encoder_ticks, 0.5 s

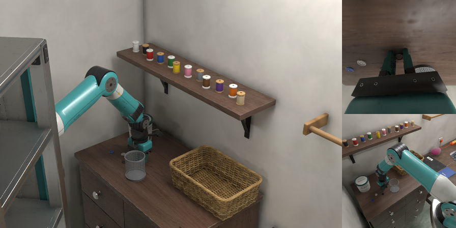R joints 32 64 85 0 31 3, 670 -380 12, 0 0 -100, -57 -82 0, 20. Torso joints 830. Camera -990 -671 1159, 87 9 -48, 10 -100 0
2417,2781,3013,2048,2399,2078,20,830

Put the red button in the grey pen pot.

2417,2726,3041,2048,2425,2108,0,830
